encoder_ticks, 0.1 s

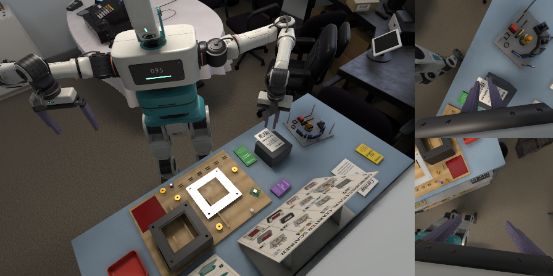R joints 124 68 -89 119 -62 112 -124, 329 -304 306, 0 -1 -100, -1 -100 1, 128. L joints 72 109 -75 130 -87 85 -1, 258 448 117, 0 1 -100, 40 92 1, 24. Torso joints 397. Base. Camera 947 166 930, -63 0 -78, 9 99 -7
3459,2825,1033,3400,1340,3318,642,128,2871,3283,1193,3531,1053,3017,2037,24,397,0,0,2048

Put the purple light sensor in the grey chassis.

3459,2825,1033,3399,1340,3318,641,128,2860,3151,1232,3562,1042,3050,2089,24,397,0,0,2048
